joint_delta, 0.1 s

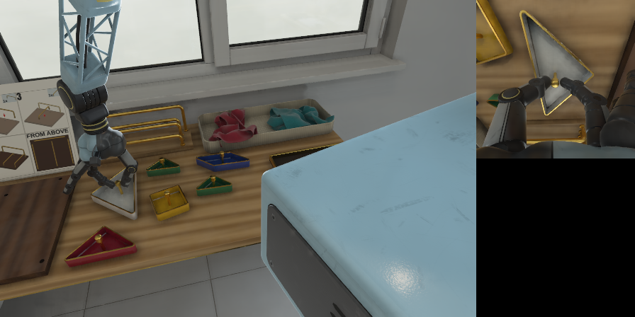R joints -24 80 -1 60 1 40 -47, 820 328 55, 0 0 -100, 34 94 0, 16, tips 0 -20 176, 30 124 157, 0 19 178, -30 124 157. Torso joints 753. Camera 63 298 611, 72 -35 -60, -46 -89 -4

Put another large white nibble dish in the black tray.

R500500500499500500500496t500499500i500500500m500493500r500500500
